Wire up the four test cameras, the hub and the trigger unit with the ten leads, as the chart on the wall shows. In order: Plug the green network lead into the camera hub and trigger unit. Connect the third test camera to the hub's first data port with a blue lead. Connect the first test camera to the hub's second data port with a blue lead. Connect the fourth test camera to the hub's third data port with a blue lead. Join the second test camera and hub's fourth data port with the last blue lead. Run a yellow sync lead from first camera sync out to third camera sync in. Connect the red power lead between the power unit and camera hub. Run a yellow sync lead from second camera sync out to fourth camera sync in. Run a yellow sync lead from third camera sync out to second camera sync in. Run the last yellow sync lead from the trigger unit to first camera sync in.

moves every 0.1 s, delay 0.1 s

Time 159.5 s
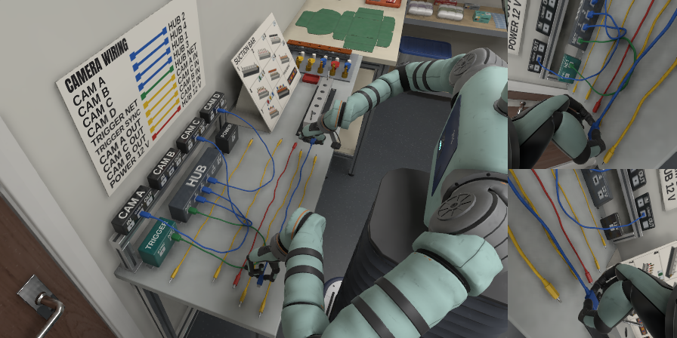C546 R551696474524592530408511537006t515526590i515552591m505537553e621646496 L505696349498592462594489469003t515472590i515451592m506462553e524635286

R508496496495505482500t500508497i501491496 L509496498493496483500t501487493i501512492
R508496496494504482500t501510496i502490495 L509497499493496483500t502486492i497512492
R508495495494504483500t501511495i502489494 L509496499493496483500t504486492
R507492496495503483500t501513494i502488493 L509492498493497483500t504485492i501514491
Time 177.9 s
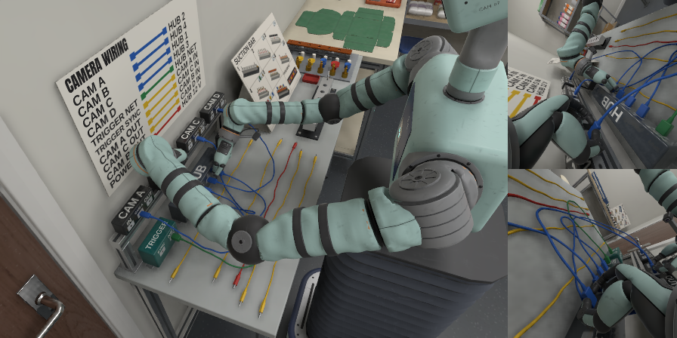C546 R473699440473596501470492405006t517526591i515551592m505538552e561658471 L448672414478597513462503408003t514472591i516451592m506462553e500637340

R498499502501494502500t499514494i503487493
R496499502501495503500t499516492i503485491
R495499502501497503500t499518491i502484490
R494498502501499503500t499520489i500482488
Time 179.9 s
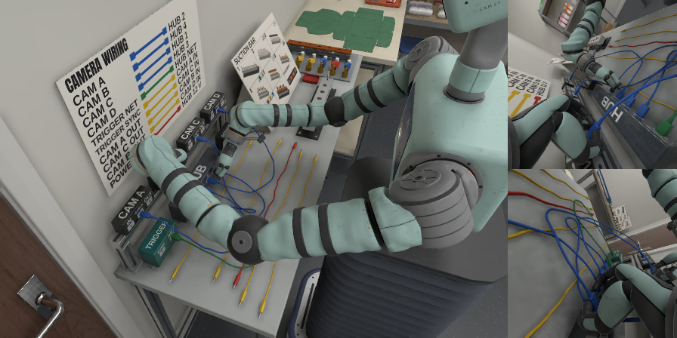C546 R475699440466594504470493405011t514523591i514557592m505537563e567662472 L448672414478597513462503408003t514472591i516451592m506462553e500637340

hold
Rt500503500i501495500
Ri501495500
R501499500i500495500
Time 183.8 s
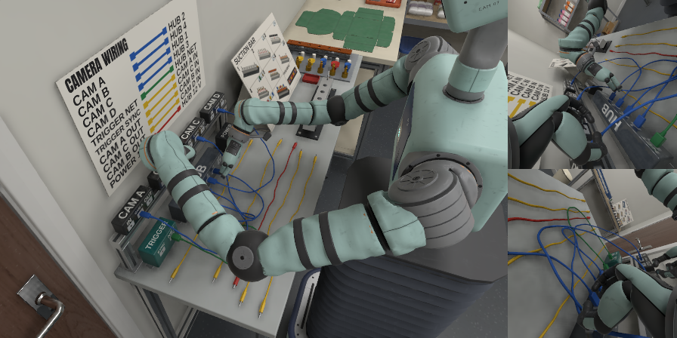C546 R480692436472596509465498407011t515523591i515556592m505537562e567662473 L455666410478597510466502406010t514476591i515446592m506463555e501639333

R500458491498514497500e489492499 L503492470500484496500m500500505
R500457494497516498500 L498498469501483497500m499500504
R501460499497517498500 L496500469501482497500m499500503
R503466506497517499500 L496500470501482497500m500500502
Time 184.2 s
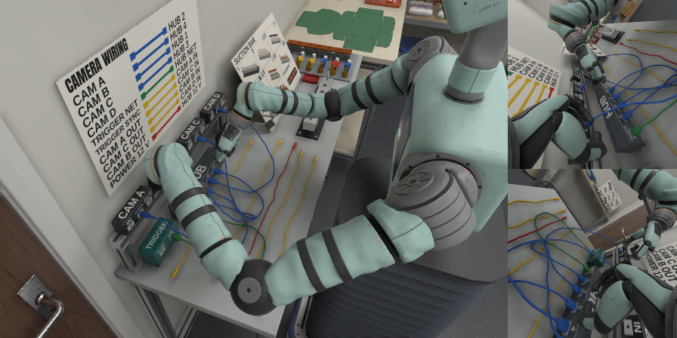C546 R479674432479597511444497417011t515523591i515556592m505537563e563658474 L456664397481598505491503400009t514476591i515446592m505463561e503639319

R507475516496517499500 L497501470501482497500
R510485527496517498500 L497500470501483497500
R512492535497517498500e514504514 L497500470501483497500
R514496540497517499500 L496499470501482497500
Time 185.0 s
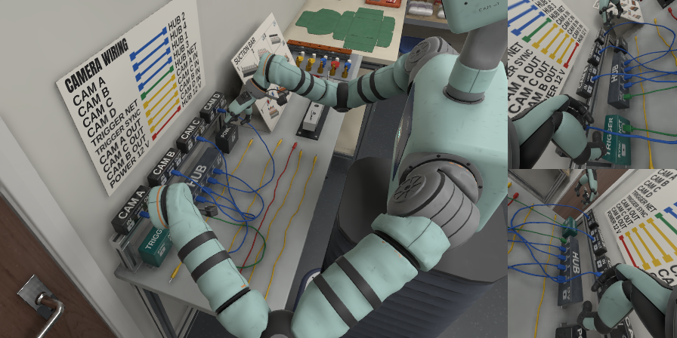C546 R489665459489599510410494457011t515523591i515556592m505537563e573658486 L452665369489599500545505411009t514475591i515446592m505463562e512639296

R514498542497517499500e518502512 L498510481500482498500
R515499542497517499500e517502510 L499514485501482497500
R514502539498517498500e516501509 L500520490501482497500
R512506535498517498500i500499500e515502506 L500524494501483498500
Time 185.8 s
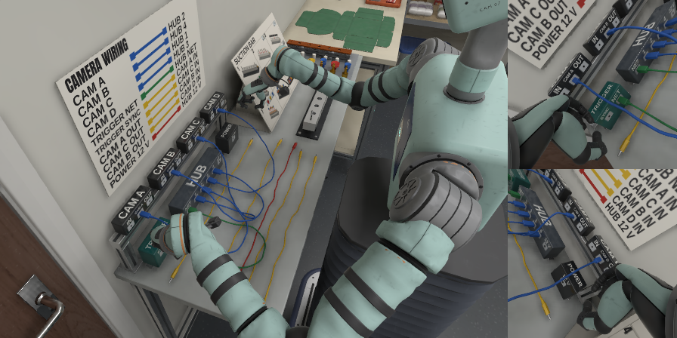C546 R499674490497600504400497509010t515523591i515556592m505537563e588662493 L450684360497600499585502448009t514475591i515446592m505463562e520647293

R504538508498516499500 L501522499501487498500
R504535507498514499500 L502514498500491499500
R503525505498510499500 L502507499500495500500
R502515502499506500500
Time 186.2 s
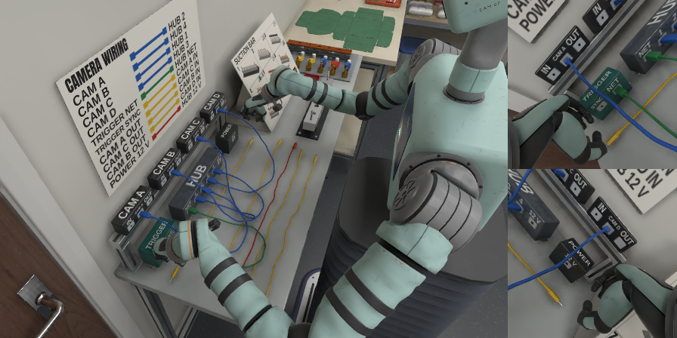C546 R500690493500600501405500531010t515524591i515556592m505537563e593668487 L451693359500600500593500464009t514475591i515446592m505463562e523653297

R502507501500503500500
hold
hold
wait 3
R501497500
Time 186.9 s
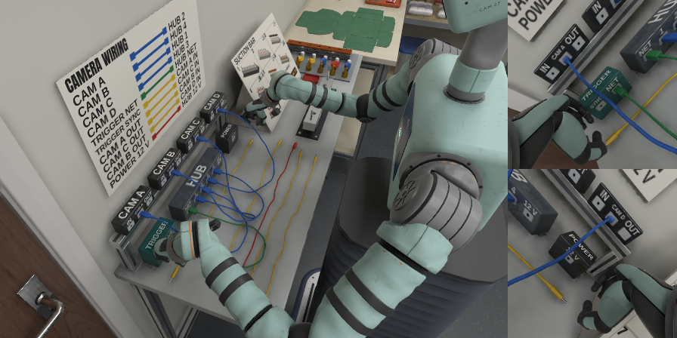C546 R501693494500600500406500535010t515524591i515556592m505537563e594669486 L451693360500600500593500464009t514475591i515446592m505463562e523654297

hold
hold
hold
R501504499 L501501500
R501510499 L500504500500500501500
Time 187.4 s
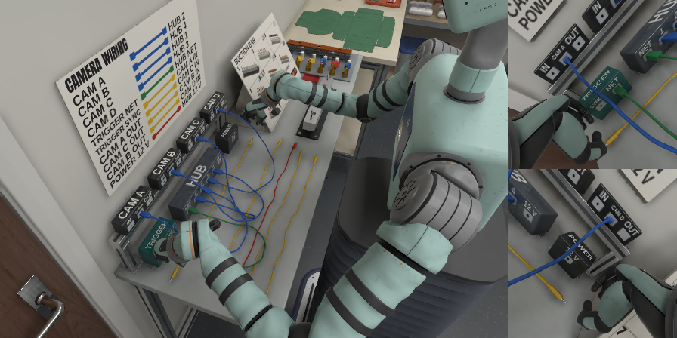C546 R501693494500600500406500535010t515524591i515556592m505537563e594669486 L451693360500600500593500464009t514475591i515446592m505463562e523654297

R501519499 L500509500501499502500
R500526497 L501514500501499503500
R499525494 L501517499501500504500
R499518491 L501517500501500504500
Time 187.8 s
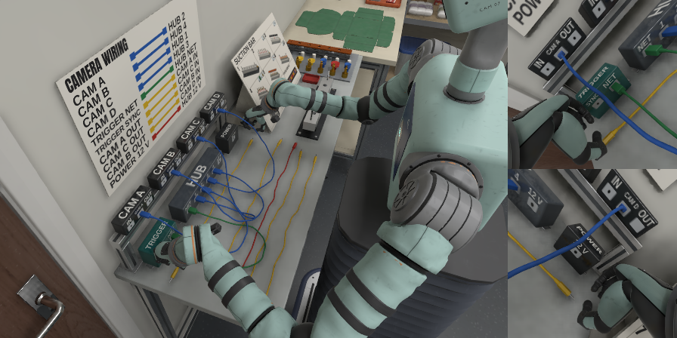C546 R500701493500600500406500535010t515524591i515556592m505537563e595670484 L450698360497600501594503465009t514475591i515446592m505463562e525656298

R497509487 L501517500
R495502484 L501514499i499499500
R495500484 L501510500i500499500
R496501486 L501507500
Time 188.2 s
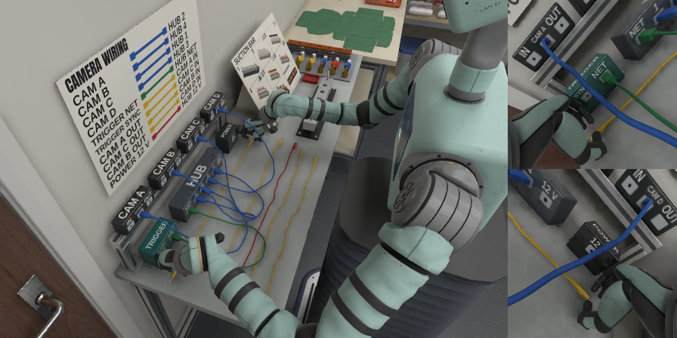C546 R499707488500600500406500535010t515524591i515556592m505537563e594672481 L450705360494600502593506465009t514475591i515446592m505463562e528659299

R498503491 L501504500
R499504497 L501503500
hold
R501501500499500500500
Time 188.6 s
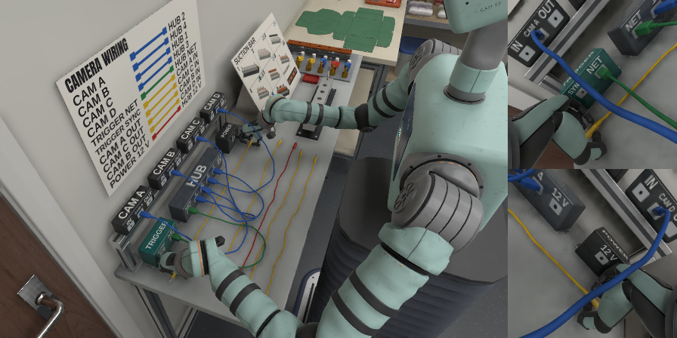C546 R497708484500600501406500535009t515524591i515555591m505537563e592673478 L450708359494600502593507465009t514475590i515445592m505463562e528660299

Lt500501501
hold
Rt500502500i500498501 Lt501499501i500503500
Rt500504500i500495500 Lt500496501i500505500
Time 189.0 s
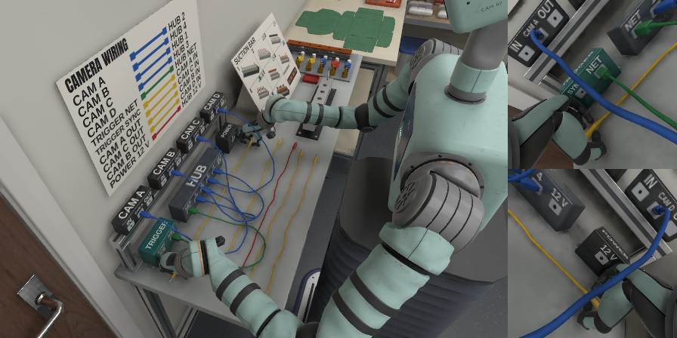C546 R497708484500600500406500535009t515524591i515555591m505537563e592673478 L450708359494600502593506465008t514475590i515445592m505463562e528660300

Li500505500
Ri500495500 Li500505500
Rt500502500i500496501 Li501505500
Ri500496501 Li501505500
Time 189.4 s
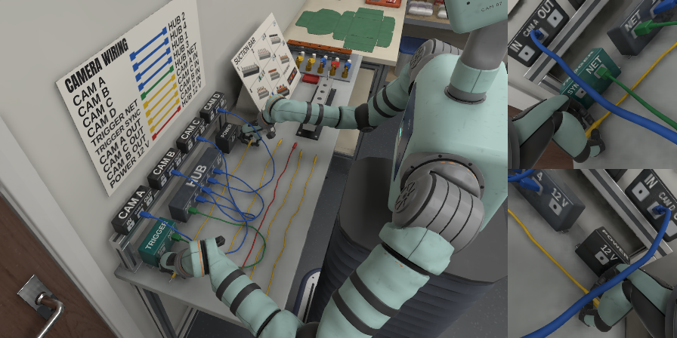C546 R497708484500600500406500535003t515528590i515550591m505537562e592673478 L450708360494600502593506465002t514471590i515451592m506463562e528660300

R501501500t500502500i500496501 L500501500t501500499i501503498
Rt500502499i500497499 Lt502491495i502509494m500500498
Rt501510494i502491494m500500498 Lt503484490i503514489m500500497
R502499500t502516489i503485489m501500497 L501498500t503483490i503515489
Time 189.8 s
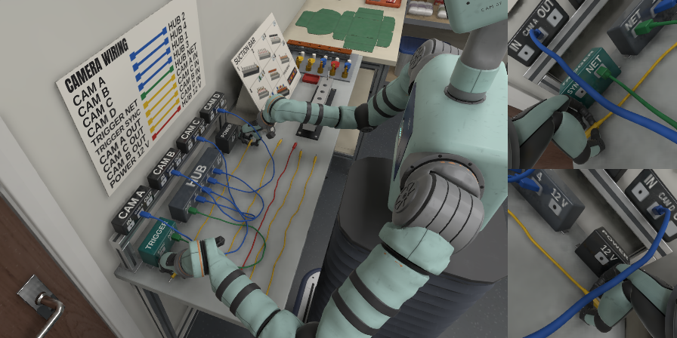C546 R497708484500600500406500535001t515529590i515547591m505537562e592673478 L450708359494600502593506465000t515471589i517454590m506463561e528660300

R501496500t503517489i504485489 L501495500t502483491i502516490m500500497
R501492500t503517490i504483489m500500497 L501491500t503483491
R502488500t503517491 L501487500i504516489m500500497
R502481500i504483489m500500497 L501481500i504517488
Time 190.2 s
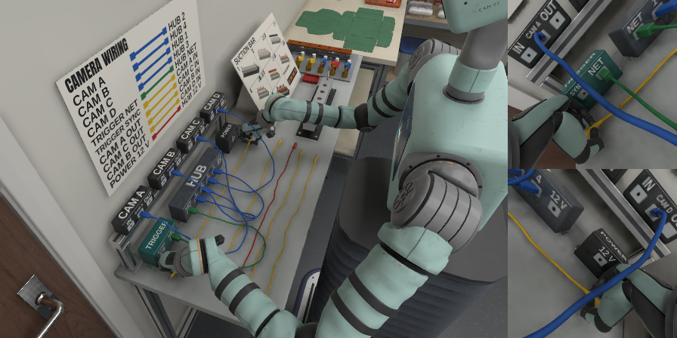C546 R497706484500600500406500535000t515531589i516546590m505537559e592673478 L450706360494600502593506465000t514470589i516454591m506463558e528660299

R501476499 L501476501
R500479499 L501479501m500500498
R500485500m500500498 L501485500
R501491500 L501491500
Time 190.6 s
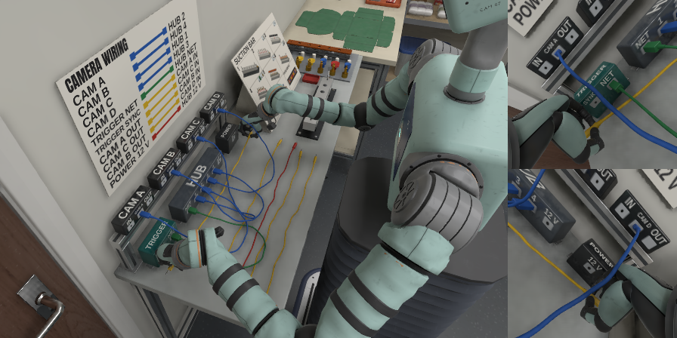C546 R497698484500600500406500535000t515531589i516546591m506537556e591672479 L450698360494600502593507465000t514470589i516454591m506463555e527657298

Lm500500498
Ri504483488m500500498
hold
R502499500 L502498500
R506499498500500498500m500501499 L507498498500500498500
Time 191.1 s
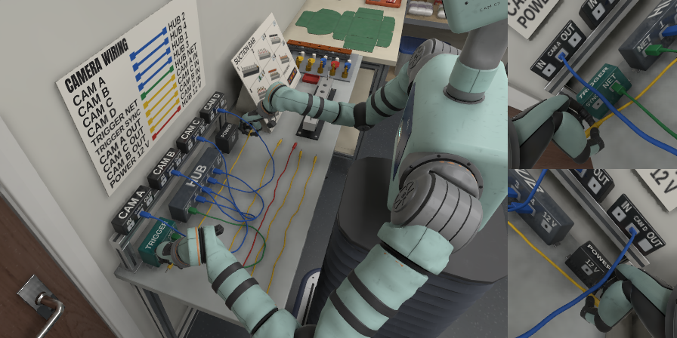C546 R497697484500600500406500535000t515531589i516546591m506537554e591672479 L450697360494600502593506465000t515470589i516454591m506463553e526657297

R513498496499500496500 L513498495499500496500
R524497492497499492500 L524497492496501492500
R534497487496498488500 L535496489495502488500
R541497485496498486500 L543496486494502485500
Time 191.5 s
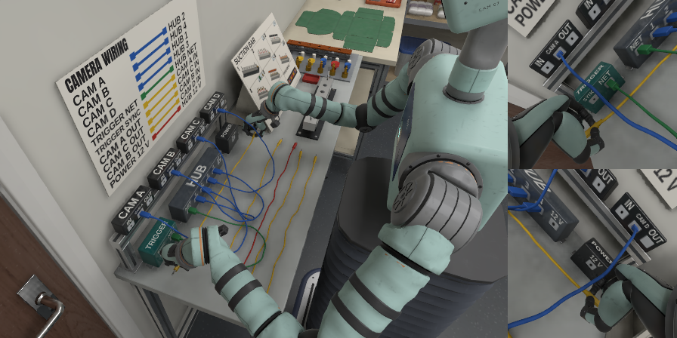C546 R503697481507600498406507534000t515531589i516546591m506538553e593673478 L456697358500600499593499464000t515470589i516454591m506463553e528656294

R545496484496498484500 L547497484493502483500
R546497483495498483500 L548497484493502482500
R546498483494498482500 L547497484492502482500
R546498482494497482500e510505490 L547497484492503482500
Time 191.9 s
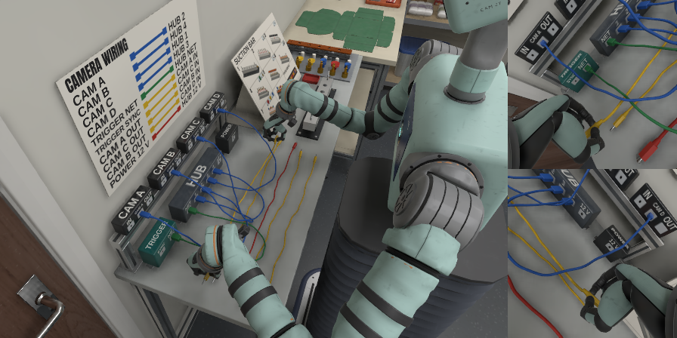C546 R522696474528596492409530530000t515531589i516546591m506538553e598677472 L477696351523597490589475463000t515470589i516454591m506463553e530651286

R545497483495497483500e516495520 L547497484493502481500
R545497484496497484500e519479552 L548497485493502481500
R544496484495497483500e514465568 L547495486493503482500
R537484487495494484500e499452569 L538483489493506485500
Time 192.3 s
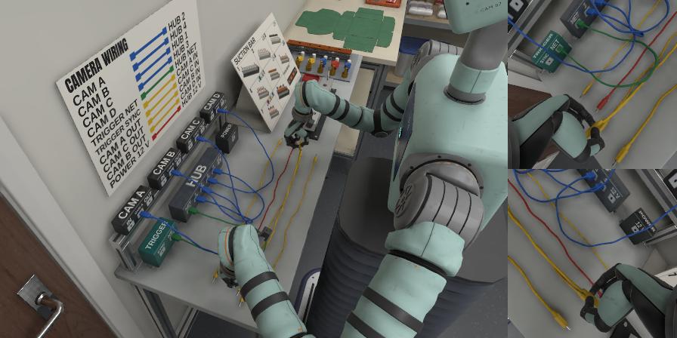C546 R543695465550586487418552523000t515531589i516546591m506538553e606675480 L498695343547586478578449464000t515470589i516454591m506463553e532644280

R526471491496490488500e484446560 L526471494494510488500
R510465493497487493500e475449544 L512464501498514493500
R496464494497485498500e471457529 L501464507501516498500
R491468493497484502500e474470516 L497469511503516500500
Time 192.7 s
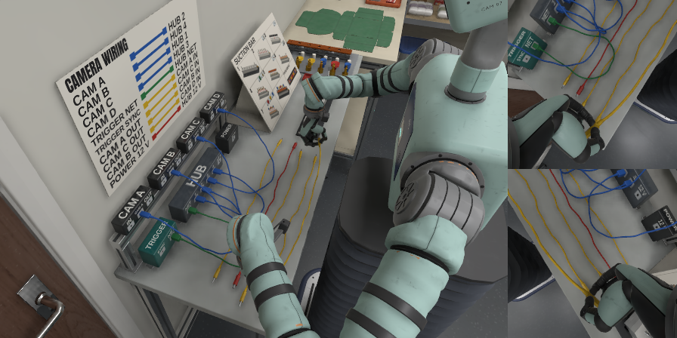C546 R554684461565576493425565510000t515531590i516546591m506538553e601654504 L510684340555576464563435458000t515470589i516454591m506463553e528634277

R491476491496484503500 L498476513505516500500
R491481490496484504500 L500482514506517501500
R490485489496483504500 L501485515506517501500
R489488489496483505500e485498496 L499487515506516501500
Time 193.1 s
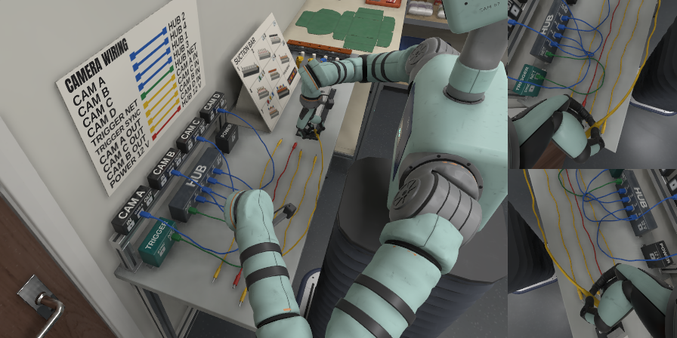C546 R549674458562579505422562488000t515531590i516546591m506538553e591645508 L508674345544579457551439439000t515470589i516454591m506463553e522630280

R488489490495484505500 L498489515506516502500e494510511
R488490491496484505500 L497491515506516502500e494512512
R487491491496484505500 L496492515506516501500e493510512
R486493491496483505500e488506491 L495492516506516501500e493510513
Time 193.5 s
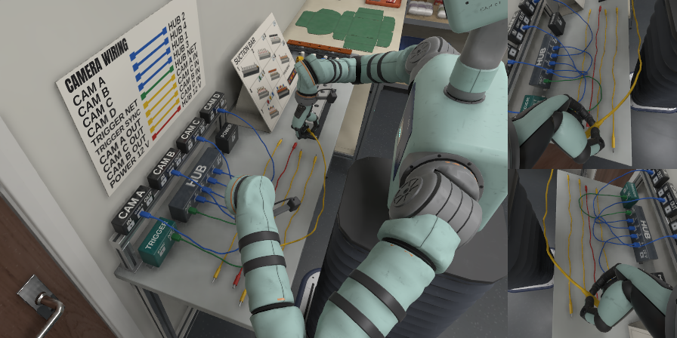C546 R543669453553583515424555464000t515531590i516546591m506538553e585646505 L507669352530584455535446423000t515470589i516454591m506463553e519634284

R486494492496483505500e489502492 L495493516507516502500
R485494492496484506500i504483486 L494494516507516502500
R485495492496484506500 L494495515506516502500
R484496493497484505500 L493495515506517502500
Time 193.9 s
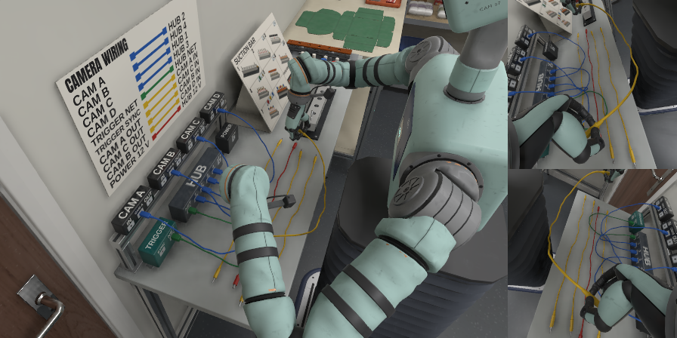C546 R536667450541588522433546442000t515531590i516546591m506538553e580648501 L503667359517589457515455412000t515470589i516454591m506463553e516638290

R484496494497483505500 L492495516506517502500
R484496494496483505500e489504489 L492496516506516502500e495512518
R484496493496484505500 L492496515506516502500e495512519
R484496493496484505500 L492496515505516501500e495509518
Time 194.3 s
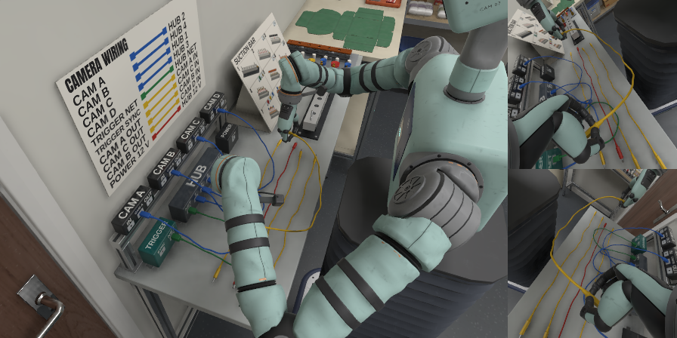C546 R528666447529592526447538424000t515531590i516546591m506538553e575651496 L499666366505593463493463407000t515470589i516454591m506463553e514642297

R484496494497484505500 L492496515505516501500e495507518
R487496495498486504500 L494496513505514502500e496506516
R490497496498489503500 L496497510503510502500
R495498498499494502500 L498498505502505501500
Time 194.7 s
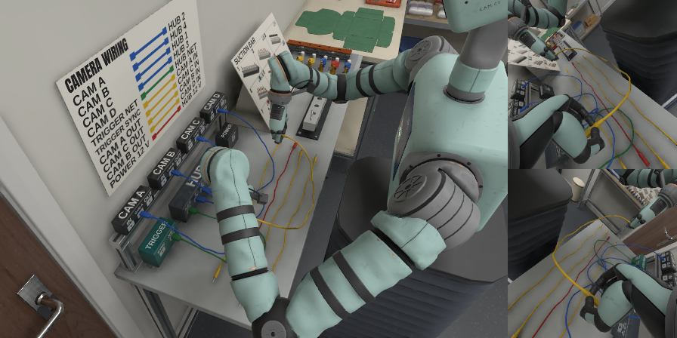C546 R520665444516595527464531412000t515531590i516546591m506538553e570653489 L495665373495595470471470409000t515470589i516454591m506463553e512646305

hold
L502498500
hold
hold
